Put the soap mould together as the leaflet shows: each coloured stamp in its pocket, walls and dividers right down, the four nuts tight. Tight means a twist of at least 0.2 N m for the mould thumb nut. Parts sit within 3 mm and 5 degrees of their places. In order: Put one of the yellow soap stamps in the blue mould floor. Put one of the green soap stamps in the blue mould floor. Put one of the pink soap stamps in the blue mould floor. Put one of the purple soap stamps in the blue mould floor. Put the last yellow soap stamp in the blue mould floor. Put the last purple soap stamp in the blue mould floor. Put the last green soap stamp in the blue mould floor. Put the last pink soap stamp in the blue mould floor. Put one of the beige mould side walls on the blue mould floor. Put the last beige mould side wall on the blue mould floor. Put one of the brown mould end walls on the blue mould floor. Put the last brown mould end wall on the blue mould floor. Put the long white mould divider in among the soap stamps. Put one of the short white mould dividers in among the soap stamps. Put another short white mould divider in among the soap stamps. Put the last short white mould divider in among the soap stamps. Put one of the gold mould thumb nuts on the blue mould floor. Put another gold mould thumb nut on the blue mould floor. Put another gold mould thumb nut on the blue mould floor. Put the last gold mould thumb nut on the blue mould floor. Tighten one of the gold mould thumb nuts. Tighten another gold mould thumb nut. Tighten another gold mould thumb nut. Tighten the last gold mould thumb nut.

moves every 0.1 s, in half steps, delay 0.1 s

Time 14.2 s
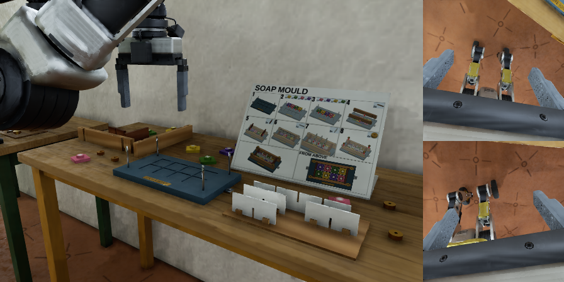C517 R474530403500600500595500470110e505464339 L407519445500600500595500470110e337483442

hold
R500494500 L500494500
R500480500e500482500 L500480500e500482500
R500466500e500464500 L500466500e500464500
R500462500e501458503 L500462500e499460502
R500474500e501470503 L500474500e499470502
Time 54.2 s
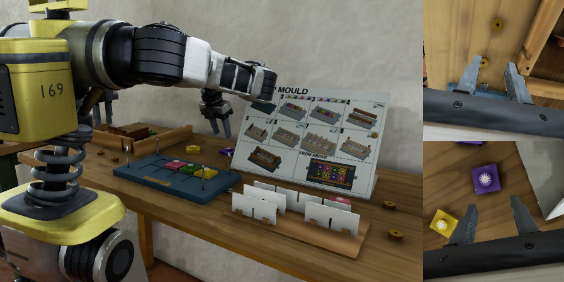C517 R514578526526593526570500428048e530524445 L407568525500600500556500583036e340504503

R511526528503502497500
R506518513
hold
hold
hold
R504514506
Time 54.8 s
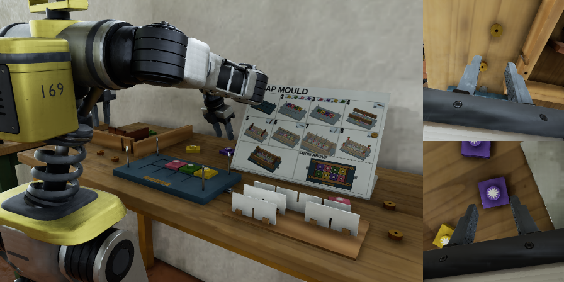C517 R516582531528592527569500427048e526525449 L406569526500600500556500583036e338504502

R509530510
R512546515 L500500500
R515550516500498500500
R514544514
R511532510
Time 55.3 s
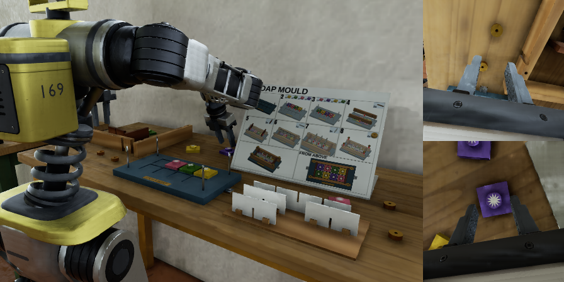C517 R519590534528592527569500428048e522529450 L406569526500600500556500583036e338504502

hold
R502504501
hold
hold
R500500500500500500460
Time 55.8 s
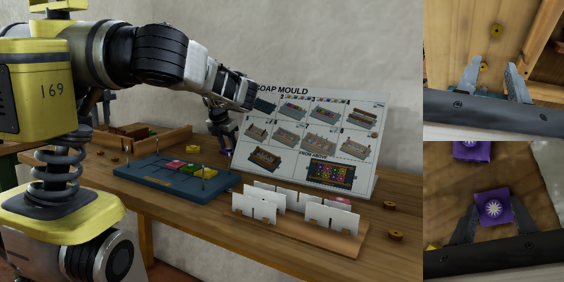C517 R520595535528592527569500428048e520530451 L406569526500600500556500583036e338504502

R500500500500500500460
R500500500500500500467
hold
R500498500
R500488500
R499474502
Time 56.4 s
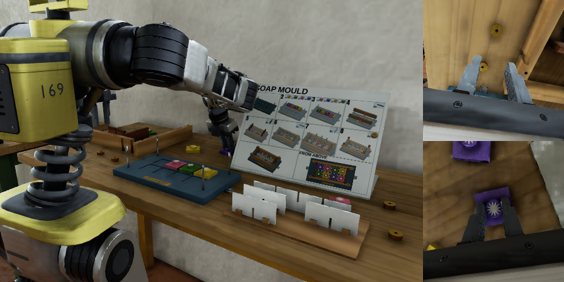C517 R520594535528592527569500428023e520530451 L406569526500600500556500583036e338504502

R500470500e510480502
R500472500
R500484500
hold
hold
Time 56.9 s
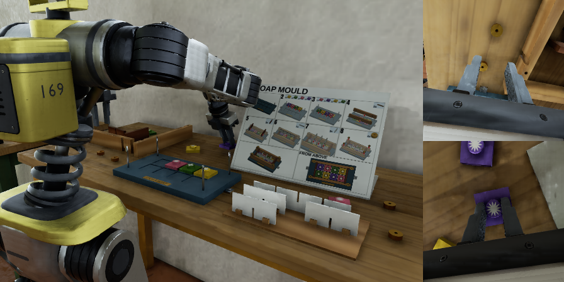C517 R520588535528592527569500428023e522527451 L406569526500600500556500583036e338504502

hold
hold
R483496487500498500500
R463492474500496500500
R439488458500494500500
R419486447500494500500
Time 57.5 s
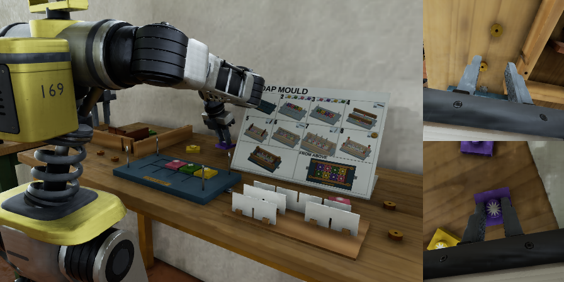C517 R515587532528592528571500429023e524527450 L406569526500600500556500583036e338504502

R411484440500492500500
R408482437498490499500e507500494
R406482436497490501500e500498500
R404482435499492502500e492502505
R404484435500492500500
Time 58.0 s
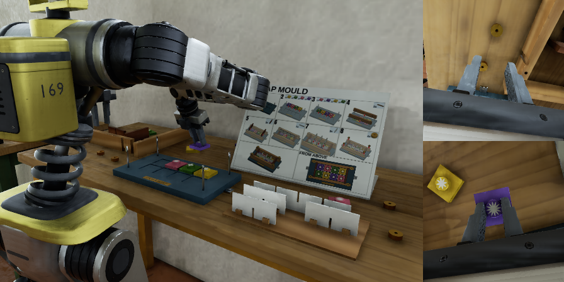C517 R491583516525592530576500435023e527528447 L406569526500600500556500583036e338504502

R404486435498490499500
R408490438498490499500
R414494443500492500500
R435504457499494502500e471510515
R459512472
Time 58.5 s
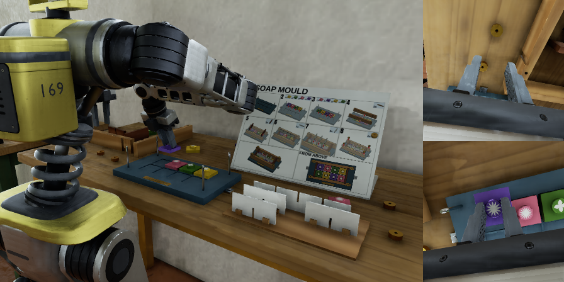C517 R467580500523592532581500442023e520532450 L406569526500600500556500583036e338504502

R481510487500498500500
hold
hold
hold
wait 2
R502514501
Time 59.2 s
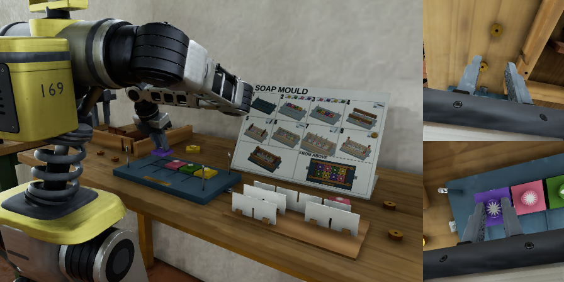C517 R463582498522592532582500443023e517533452 L406569526500600500556500583036e338504502

R502528501497500501500
R500534500
R498532499
R500526500
R500520500
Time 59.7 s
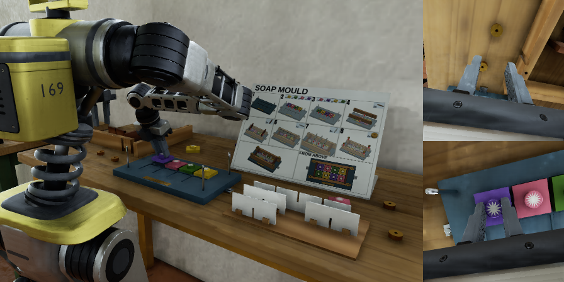C517 R464588498522592531582500443023e517536450 L406569526500600500556500583036e338504502

hold
hold
R500502500
hold
R500502500500500500514 L502500501500502500500
R500502500500500500513 L518502502501506503500
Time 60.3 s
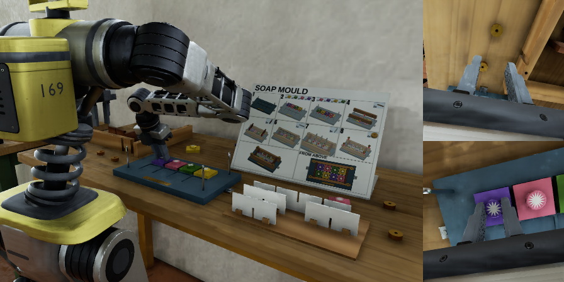C517 R464590498522592531582500443023e517537450 L406569526500600500556500583036e338504502

L538504506502512505500
L562508510505522508500
R500498500 L580510514507530509500
R503482499 L591512514509532510500
R510464497 L594512515512532509500
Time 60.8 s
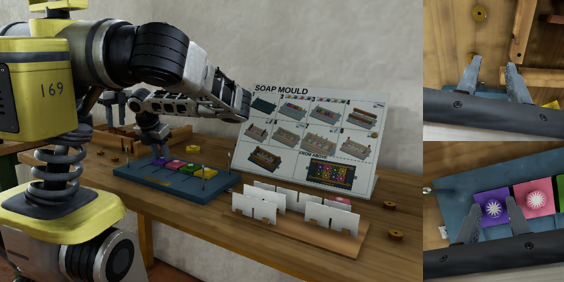C517 R463590498522592531582500443036e517537450 L421570528494600504570501571036e352504509

R538458484494500504500e541474487 L596510516512534509500
R570462470489500507500e571470464 L598510517512534507512
R592466464486500508500 L600510518512534507500
R597470461486500510500 L598512517512534507500
R600472460486500510500 L598512517513534505500
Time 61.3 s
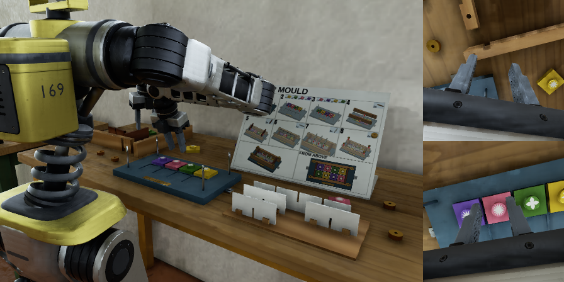C517 R481579490516596523582500443036e534530439 L449574533490598519590501543048e384506514

R600474460486500510500 L598512517516534504500
R600474460486500510500 L600512518516536504500
R598474459484502509500e553464419 L600514518514534503500
R598474459484502509500e544462420 L598518517515532501500
R600474460486500510500 L588522515515530501500
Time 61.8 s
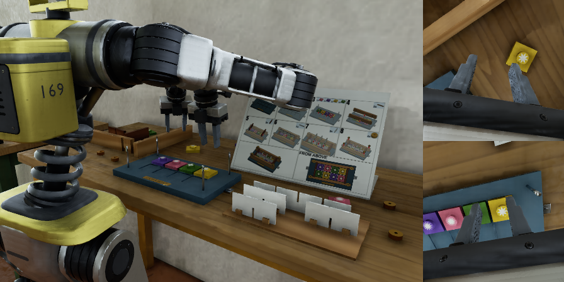C517 R505573480508599512582500443036e547523421 L473577536494595532599501517048e404508510

R595476460486500508500 L566524511511524500500
R588480464486500508500 L540524508506514500500
R568490472489500507500 L517516506503506499500
R547498481492500504500
R523502489
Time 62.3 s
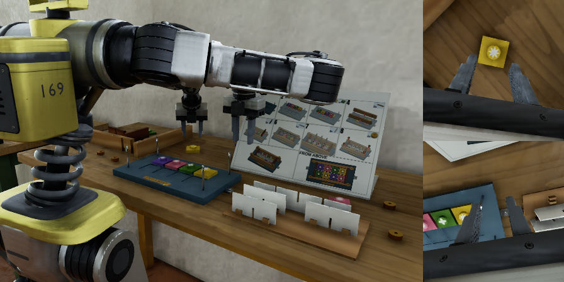C517 R528568470500600501582500443036e553517402 L486582538499592539600500502048e418513503

hold
hold
hold
L500516506
L500530513
L499546519
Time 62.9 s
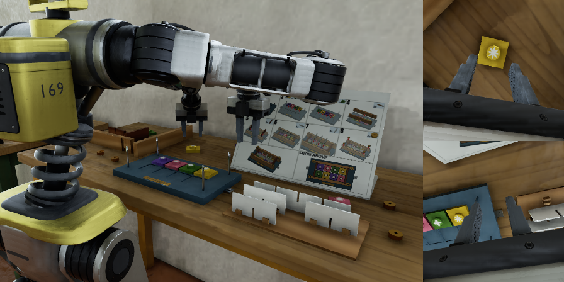C517 R529568470500600500582500443036e553517402 L485584539499592539600500502048e418515502

L501550522
L500544517
L500530513
L499516508
hold
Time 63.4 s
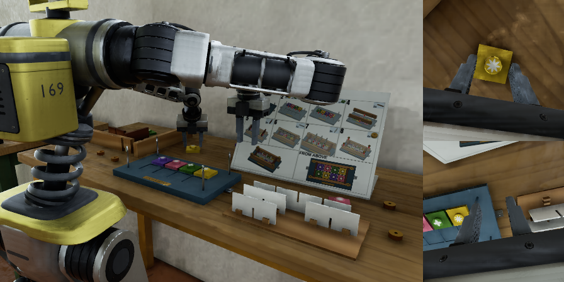C517 R529568470500600500582500443036e553517402 L486594543499592538600500502048e421521499

hold
L500500500500502500460
L500500500500502500460
L500500500500500500470
hold
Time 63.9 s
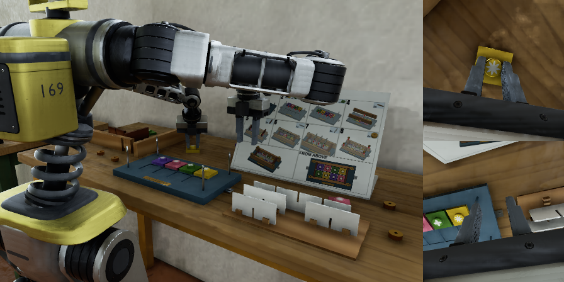C517 R529568470500600500582500443036e553517402 L486595544500592539600500501024e422521499

L500498500
L500488500
L500476500
L500470500
L498472499
L500482500
